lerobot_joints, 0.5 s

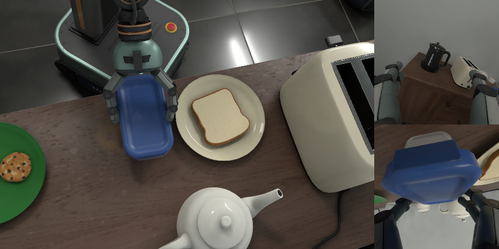R joints -36 25 111 -28 -56 -2, 330 -471 71, 47 -56 -68, 81 58 8, 91, tips 0 -54 145, 12 56 146, -12 51 147. L joints 11 26 74 109 -52 22, 630 265 253, 70 -71 -12, -64 -69 34, 126, tips 0 75 145, 12 -74 147, -12 -74 147. Torso joints 851. Camera 435 -712 777, -2 35 -94, 87 47 16
{"right_j1.pos": -35.6, "right_j2.pos": 25.5, "right_j3.pos": 110.7, "right_j4.pos": -27.8, "right_j5.pos": -56.2, "right_j6.pos": -2.3, "right_grip.pos": 72, "right_thumb_x.pos": 0.0, "right_thumb_y.pos": -54.2, "right_thumb_z.pos": 145.3, "right_index_x.pos": 11.5, "right_index_y.pos": 56.5, "right_index_z.pos": 146.3, "right_middle_x.pos": -11.5, "right_middle_y.pos": 50.9, "right_middle_z.pos": 147.1, "left_j1.pos": 11.4, "left_j2.pos": 26.3, "left_j3.pos": 74.2, "left_j4.pos": 109.3, "left_j5.pos": -52.3, "left_j6.pos": 21.8, "left_grip.pos": 100, "left_thumb_x.pos": 0.0, "left_thumb_y.pos": 75.2, "left_thumb_z.pos": 145.4, "left_index_x.pos": 11.5, "left_index_y.pos": -74.1, "left_index_z.pos": 146.5, "left_middle_x.pos": -11.5, "left_middle_y.pos": -74.1, "left_middle_z.pos": 146.5, "t1.pos": 851.1}

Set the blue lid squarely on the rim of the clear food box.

{"right_j1.pos": -35.6, "right_j2.pos": 25.5, "right_j3.pos": 110.7, "right_j4.pos": -27.8, "right_j5.pos": -56.2, "right_j6.pos": -2.3, "right_grip.pos": 76, "right_thumb_x.pos": 0.0, "right_thumb_y.pos": -57.3, "right_thumb_z.pos": 145.5, "right_index_x.pos": 11.5, "right_index_y.pos": 59.5, "right_index_z.pos": 146.4, "right_middle_x.pos": -11.5, "right_middle_y.pos": 53.5, "right_middle_z.pos": 147.1, "left_j1.pos": 11.4, "left_j2.pos": 26.3, "left_j3.pos": 74.2, "left_j4.pos": 109.3, "left_j5.pos": -52.3, "left_j6.pos": 21.8, "left_grip.pos": 100, "left_thumb_x.pos": 0.0, "left_thumb_y.pos": 75.2, "left_thumb_z.pos": 145.4, "left_index_x.pos": 11.5, "left_index_y.pos": -74.1, "left_index_z.pos": 146.5, "left_middle_x.pos": -11.5, "left_middle_y.pos": -74.1, "left_middle_z.pos": 146.5, "t1.pos": 851.1}
